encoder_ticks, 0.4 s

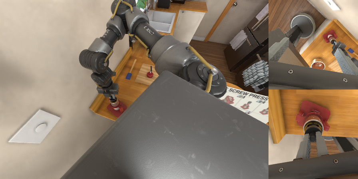R joints 100 22 -112 130 -70 -5 68, 388 -165 1112, 0 -1 -100, -79 -61 1, 15. L joints 160 17 -102 116 -61 63 -113, 309 89 1511, 0 0 -100, 74 -67 0, 110. Torso joints 945. Base. Head -49 57. Camera 96 -52 1628, 36 -41 -84, -75 -66 0
3181,2303,769,3529,1247,1993,2817,15,3868,2240,891,3369,1351,2768,766,110,945,0,0,2048,1494,2699

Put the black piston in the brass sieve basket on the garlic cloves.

3141,2299,753,3505,1253,1953,2796,5,3868,2240,890,3369,1351,2768,765,110,945,0,0,2048,1495,2698
